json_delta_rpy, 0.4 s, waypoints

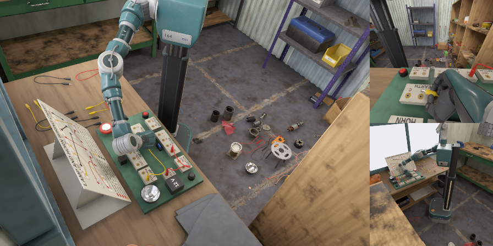R 467 -25 816, -50 -32 -80, -54 84 0, 1, tips 18 35 105, 19 57 107, 6 43 70, -10 40 62, -21 40 56. Base. Camera 1211 182 1791, -67 -3 -74, -19 97 14

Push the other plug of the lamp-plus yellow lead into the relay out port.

{"arm": {"position": {"x": 0.2, "y": 0.3, "z": -1.3}, "rotation": {"roll": -0.2, "pitch": -0.1, "yaw": 0.0}, "grip": 0.00, "thumb": {"thumb_x": 0.0, "thumb_y": 4.5, "thumb_z": -1.6}, "index": {"index_x": 0.9, "index_y": -4.5, "index_z": -1.7}, "middle": {"middle_x": 0.0, "middle_y": 0.0, "middle_z": -5.0}, "ring": {"ring_x": 0.0, "ring_y": 0.0, "ring_z": -3.0}, "little": {"little_x": 0.4, "little_y": 1.1, "little_z": -2.6}}, "base": {"forward": -0.4, "left": -0.2, "turn_left": -0.1}}
